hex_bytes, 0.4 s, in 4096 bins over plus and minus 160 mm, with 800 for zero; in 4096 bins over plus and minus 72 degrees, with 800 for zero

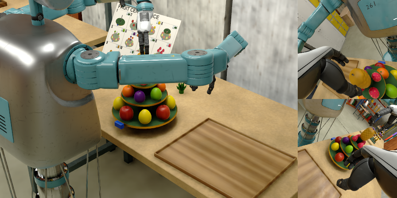R 178 815 1453, -1 100 0, -85 0 52, 42, tips 15 18 124, 21 75 126, 4 75 125. L -35 715 1598, 0 100 0, -8 0 100, 76, tips 15 -1 125, 21 -92 125, 4 -92 125. Base. Camera 1897, -1 51 86, 100 2 0

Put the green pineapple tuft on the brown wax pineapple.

8008008008008008008F68008008008008008008008008007BA8466C58087FD643338800800800800800800800800800800800800
